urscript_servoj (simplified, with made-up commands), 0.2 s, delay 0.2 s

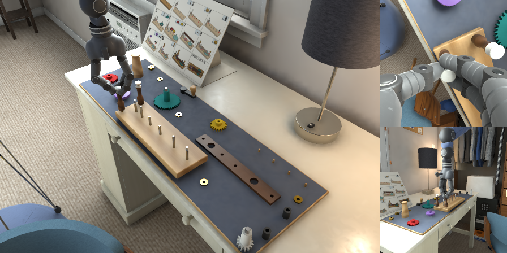R joints 111 25 -123 129 -63 -1 -156, 567 -98 130, 3 -5 -100, 96 -28 5, 0, tips 0 -11 175, 15 3 175, -15 15 178. Torso joints 706. Base. Camera 402 -949 701, 33 67 -66, 89 -45 -1
servoj([1.9309, 0.4423, -2.1484, 2.2466, -1.1082, -0.0215, -2.7183])
rq_move(255)
set_thumb([0.000, -0.011, 0.175])
set_index([0.015, 0.003, 0.175])
set_middle([-0.015, 0.015, 0.178])
set_torso([0.706])
set_base([0.000, 0.000, 0.0000])

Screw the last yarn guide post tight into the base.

servoj([1.9489, 0.4467, -2.1507, 2.2562, -1.1033, -0.0057, -2.7159])
set_thumb([0.000, -0.008, 0.174])
set_index([0.015, 0.005, 0.176])
set_middle([-0.015, 0.011, 0.177])
set_torso([0.705])
set_base([0.000, 0.000, 0.0003])
